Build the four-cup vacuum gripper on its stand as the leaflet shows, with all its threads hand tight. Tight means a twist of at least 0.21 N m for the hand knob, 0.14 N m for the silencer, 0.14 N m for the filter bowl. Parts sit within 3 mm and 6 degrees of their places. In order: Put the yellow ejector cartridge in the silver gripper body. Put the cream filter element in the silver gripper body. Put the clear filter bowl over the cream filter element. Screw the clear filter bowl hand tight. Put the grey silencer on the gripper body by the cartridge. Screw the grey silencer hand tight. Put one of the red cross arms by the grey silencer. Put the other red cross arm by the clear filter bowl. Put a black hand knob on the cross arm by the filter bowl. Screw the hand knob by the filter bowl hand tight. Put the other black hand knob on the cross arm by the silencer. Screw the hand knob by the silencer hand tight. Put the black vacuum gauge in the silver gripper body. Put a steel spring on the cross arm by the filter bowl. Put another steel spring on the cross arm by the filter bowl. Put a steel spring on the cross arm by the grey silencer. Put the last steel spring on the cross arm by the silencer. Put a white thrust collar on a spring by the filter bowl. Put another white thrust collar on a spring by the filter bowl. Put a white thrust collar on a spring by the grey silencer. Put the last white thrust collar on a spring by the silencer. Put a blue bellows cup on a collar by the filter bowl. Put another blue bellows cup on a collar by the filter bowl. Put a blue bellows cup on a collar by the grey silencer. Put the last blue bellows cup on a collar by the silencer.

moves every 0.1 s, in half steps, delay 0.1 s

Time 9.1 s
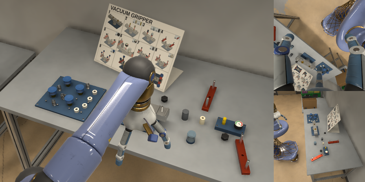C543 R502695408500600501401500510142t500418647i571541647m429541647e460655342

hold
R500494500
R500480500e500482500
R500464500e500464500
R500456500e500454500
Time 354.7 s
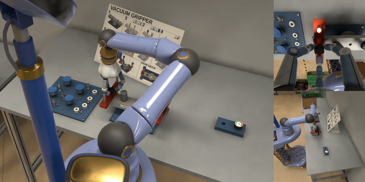C543 R475754523499600500562500421032t500476647i521512646m479512646e541681478

Rt500506499
Rt500499500i496498500m503498500
Rt500499500i500501500m504498500
Rt500501500i499500500m500501500
Rt500507498i493496497m506497497
Rt500511496i488493494m510494494
Rm511494495
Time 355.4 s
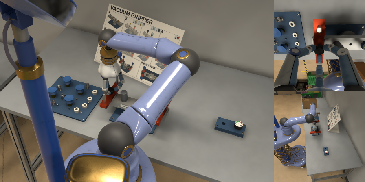C543 R475754523499600500562500421022t500481647i517510646m483510646e541681478

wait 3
R502500499500510500500
R502500499500524500500
R500498500500546500500
R500498500500566500500t500510496i488495495m510493495
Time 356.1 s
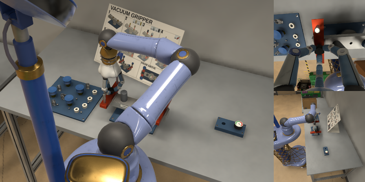C543 R475754523499600500555500417022t500481647i517509646m484510646e541681478

R500500500500584500500t500509496i489495495m509494495
R502500499500598500500t500510495i488495494m510493494
R502500499500602500500t500511495i487493494m512493494
R502498499500602500500t500512494i485492492m514492492e488474493
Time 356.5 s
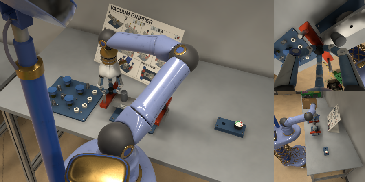C543 R474754524499600500500500400022t500481646i516510646m483509646e539675477

R500498500500602500500t500512494m515491492
R500500500500602500500
R500498500500602500500
R502498499500602500500
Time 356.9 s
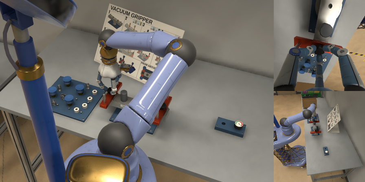C543 R474754525500600501432500427021t500482646i516510646m483510646e536669475

R502498499500600500500
R502498499500602500500
R502498499500602500500
R502500499500602500500
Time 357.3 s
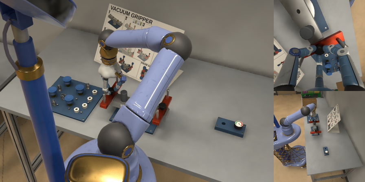C543 R475754526500600501400500492021t500482646i516510646m483510646e531662473

R502500499500602500500
R502498499500602500500
R502498499500602500500
R502498499500602500500
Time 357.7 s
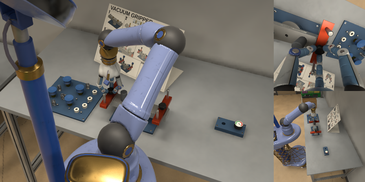C543 R476754526501600500422500562021t500482646i516510646m483510646e526656472

R502498499500602500500
R502498499500602500500
R500498500500602500500e484486496
R500500500500602500500i483492491m514491492e496496499
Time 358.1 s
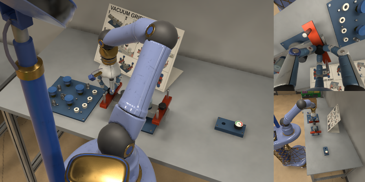C543 R477754526501600500485500599021t500482646i516510646m484510646e519650470

R502500499500602500500e498498499
R502500499500602500500e499498498
R502500499500602500500e504502501
R502500499500602500500e499500498
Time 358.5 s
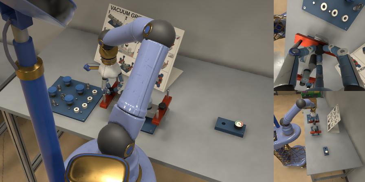C543 R477754525501600499556500583021t500482646i516510646m484510645e518649470

R502500499500592500500e499500498
R501500498500578500500e504502499
R502500499500556500500e509506502
R502500499500534500500e505504503
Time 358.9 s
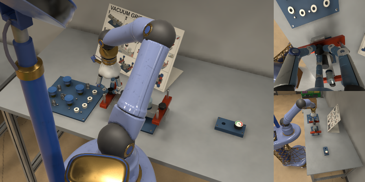C543 R476754524500600499595500530021t500481646i516510646m484509645e518650470

R502500499500516500500
hold
hold
Rt500509496i488494494m511494495
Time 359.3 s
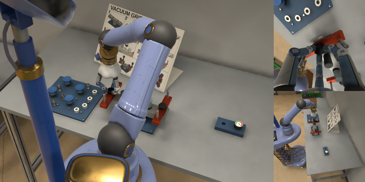C543 R476754524500600499599500514022t500481646i516510646m484509646e519650470

Rt500503499i496498499m504498499
Rt500499500i501500500m499500500
Rt500499500i501501500m499501500
Rt500499500i501501500m498501500
Rt500499500i501502500m498501500
Ri501501500
Rt500499499
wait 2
R500498500i501500500
R499492498t500499501i502501500m499501500
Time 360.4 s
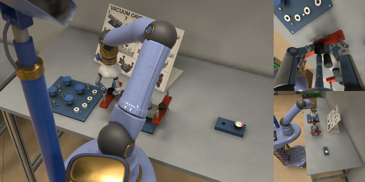C543 R476754524500600499599500515028t500477646i519512646m481511646e519650470

R499486498
R500484500500490500500t500499501m499501501
R498488501500476500500t500499500
R500494500500450500500
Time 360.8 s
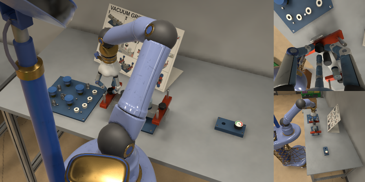C543 R476752524500600500598500520031t500476647i521512646m480512646e519649469

R500498500500428500500m499501500
R502500501500408500500
R501500502500396500500
R500500500500390500500
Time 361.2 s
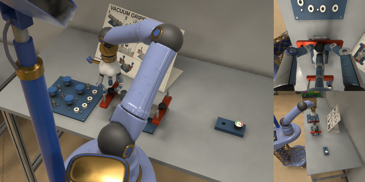C543 R477751524500600500572500569032t500476646i521512646m479512647e524653470

R499500498500392500500
R502500499499390498500
R500500500499390498500
R500500500500390500500
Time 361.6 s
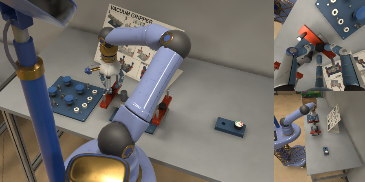C543 R477751526501600500501500600033t500476646i521512646m478513647e531660472

R500500500500390500500e526540511
R501500502500390500500e524542511
R499500502500390500500e520538511
R500500500500390500500e517536509
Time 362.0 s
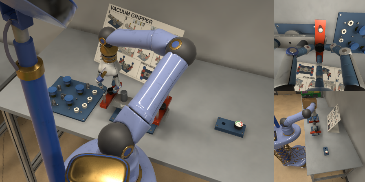C543 R476751526500600500428500570033t500476646i521512646m478513647e536668474

R500500500500390500500e516534510
R500500500499392498500e514534511
R500500500499392498500
R500500500500390500500
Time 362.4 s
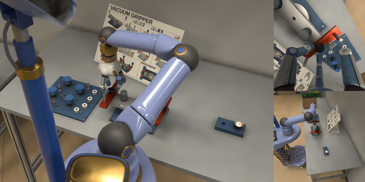C543 R475751526500600501400500497033t500476646i521512646m478513647e540676476

R500500500500390500500e502504499
R500500500500390500500
R499498498500390500500e498492499
R500500500500390500500e500496500
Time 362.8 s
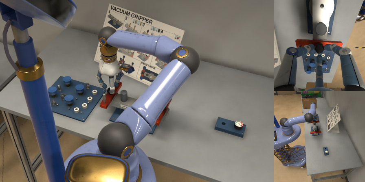C543 R474751525500600500433500426033t500476646i521512646m478513647e540679477

R500500500502390499500e499494498
R500500500500390500500e499498498
R499498498500392500500
R500498500500402500500
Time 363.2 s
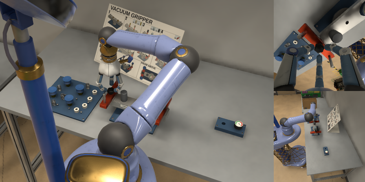C543 R474751524500600500507500400033t500476646i521512646m478513647e540678477

R500500500500414500500
R500504500500438500500
R500508500500462500500e501504502
R500514500500482500500e498492499
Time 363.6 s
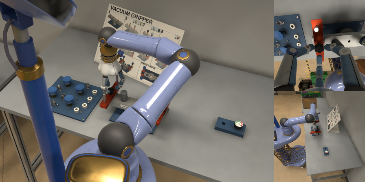C543 R475752524500600500558500419033t500476646i521512646m478513647e541682478

R500516500e496488499
Re498492499
R500502500
hold
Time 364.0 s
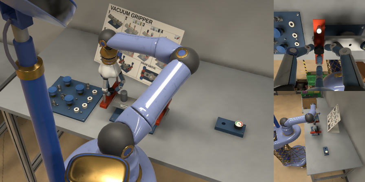C543 R475754524500600500562500422033t500476646i521512646m478513647e541680478

Rt500502500i498499500m502498500
Rt500504500i497498500m504497500
Rt500504500
Rt500504500i497497500m505498500
Rt500505500i496498500m505498500
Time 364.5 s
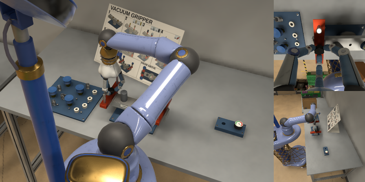C543 R475754524500600500562500421026t500479646i518511646m481510647e540680478

Rt500499500i496498500m501500500
Rt500504498i495497498m506496497
Rt500513494i485491491m517490490
Rt500518491i480488487m522487486
Rt500517492i481489488
Rm521488488
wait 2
R500498500500514500500
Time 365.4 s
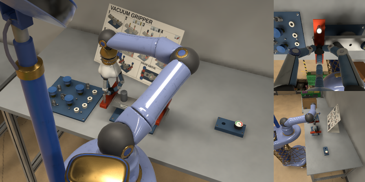C543 R475754524500600500562500422021t500481646i516509646m484510646e540680478

R499498498500532500500
R499498498500550500500
R502498499500564500500
R502498499500570500500m519487488
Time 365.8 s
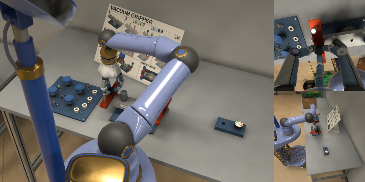C543 R474754524499600500544500410021t500481646i516508646m484510646e540678477

R500498500500572500500t500518491i478489487m522485486
R500500500500572500500t500520489i475487484m525484483
R502500499500570500500t500522488i473486482m527483481
R500500500500570500500
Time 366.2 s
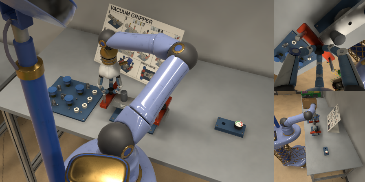C543 R474754524499600500493500400020t500481646i516509646m484509646e538673476

R500498500500572500500
R501498502500572500500e493484496
R502500499500570500500
R502500501500570500500
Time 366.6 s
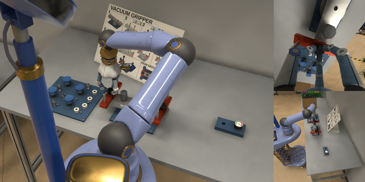C543 R474754525500600500445500417020t500482646i515509646m484509646e536669475

R502500501500570500500
R502500499500572500500
R502500499500572500500
R500498500500572500500
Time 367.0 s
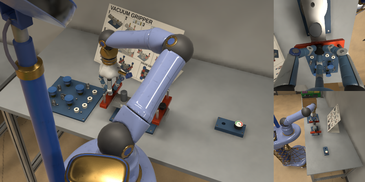C543 R474755526500600501411500455020t500482646i515509646m484510646e533665474

R502498499500572500500
R502498499500572500500
R502498499500572500500
R502500499500572500500
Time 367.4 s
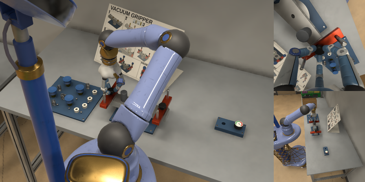C543 R475755526500600501400500506020t500482646i515509646m484510646e530660473

R502500499500570500500
R502498499500570500500
R502498499498572501500i474484481m527482480
R502500501498572501500
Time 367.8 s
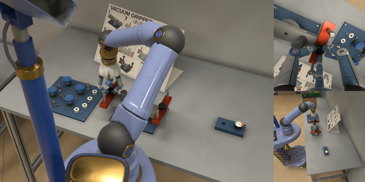C543 R475755526500600501416500555020t500482646i515509646m484510646e525655472

R502500501500568500500
R502500499499556498500
R502500499499544498500
R502500499500532500500
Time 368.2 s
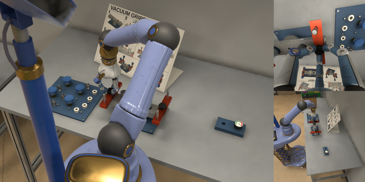C543 R476755526501600500452500587020t500482646i516509646m484510646e521652471

R504500499500526500500
R504500499500524500500
R504500499500524500500
R502500499500522500500
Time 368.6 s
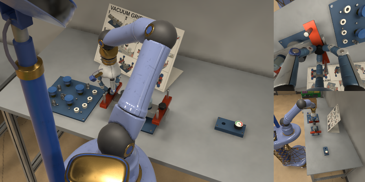C543 R476755526501600500472500596020t500482646i516509646m484510646e519650470

R502500499500522500500i472486481m526482481e504504501
R502500499500522500500e506504500
R502500499500524500500
R502500499500524500500
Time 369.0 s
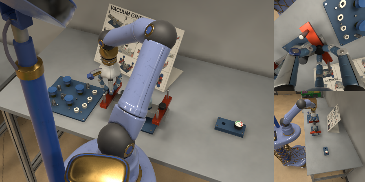C543 R476755526500600500488500599020t500482646i516509646m484509646e519650470

R502500499500522500500
R502500499500522500500e502502501
R502500499499524498500e511508503
R504500499500524500500
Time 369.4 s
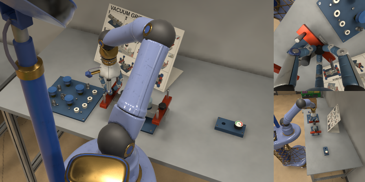C543 R477755526500600500506500600020t500482646i516509646m484509646e518650470

R504500499500522500500
R504500499500522500500
R502500499500524500500
R502498499500524500500e502502499
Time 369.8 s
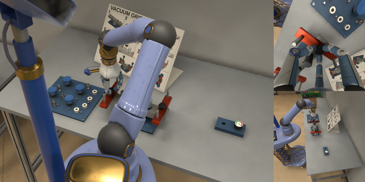C543 R477755525500600500523500597020t500482646i516509646m484509646e519650470

R502498499500522500500e509508503
R504500499500522500500e507504502
R504500499500524500500
R504500499500524500500
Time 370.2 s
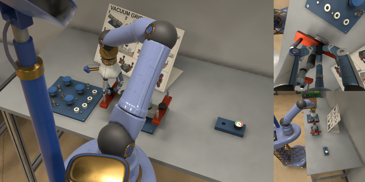C543 R477755525500600500540500592020t500482646i516509646m484509646e519650470

R504500499499524498500
R504500499499522498500e502502499
R504500499500522500500e511508501
R504500499500522500500e509506502
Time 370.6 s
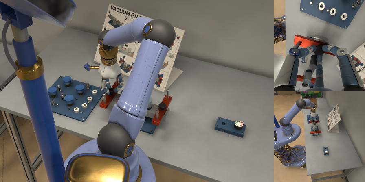C543 R477755525501600500555500583020t500482646i516509646m484509646e518650470

R504500499500524500500e498500501
R504500499500524500500i472486480m525482482e493496498
R504500499500524500500
R504500499498524501500e502502501
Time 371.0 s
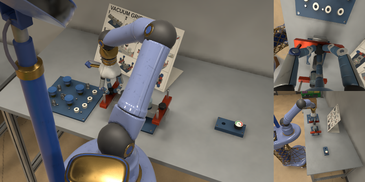C543 R477755525500600500569500573020t500482646i516508646m485509646e519650470

R502500499498522501500e509508503
R502500499500522500500e507504502
R504498499499524498500
R504500499499524498500
